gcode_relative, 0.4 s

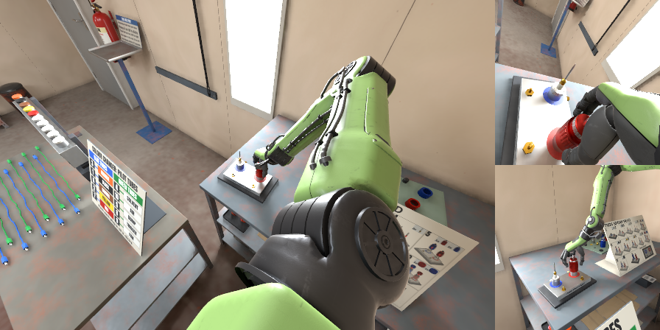R 373 -507 938, 0 0 -100, 85 -52 0, 56, tips 15 11 124, 24 81 125, 6 82 125, -10 41 64. Base. Head -52 50. Camera 98 -61 1585, 39 -51 -77, -79 -61 0

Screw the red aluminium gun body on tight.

G91 G1 X0.2 Y-0.5 Z-0.9 A-0.1 B0.0 C13.9 S56.0
M100 (ring) 0.2 -0.5 1.0
